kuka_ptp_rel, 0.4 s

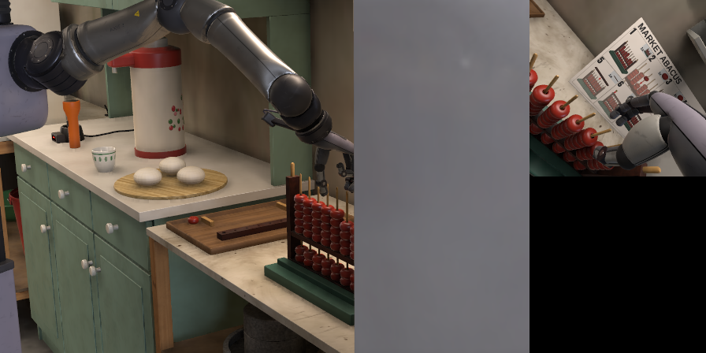R joints 143 56 -77 66 -105 55 81, 221 -699 212, 0 0 -100, 90 -43 0, 40, tips 12 13 104, 20 66 105, 5 65 105, -8 34 55. Torso joints 828. Base. Camera -1053 -1510 628, 77 59 -25, 60 -80 -3

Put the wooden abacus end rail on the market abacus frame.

PTP_REL {A1 2.52, A2 -7.05, A3 -3.36, A4 4.76, A5 -1.02, A6 2.12, A7 2.18}
GRIP(40.1)
